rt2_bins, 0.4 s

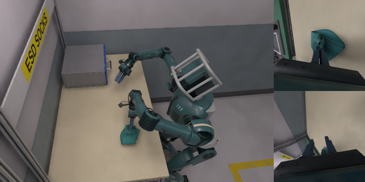R 476 -279 989, 58 58 -57, -41 -41 -82, 37. L 400 53 896, 16 57 -81, -18 -79 -59, 4. Base. Camera 459 807 1993, -8 -70 -71, -100 8 3

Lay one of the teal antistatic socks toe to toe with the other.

0 128 128 128 128 128 128 169 127 118 98 155 124 120 254 128 128 128
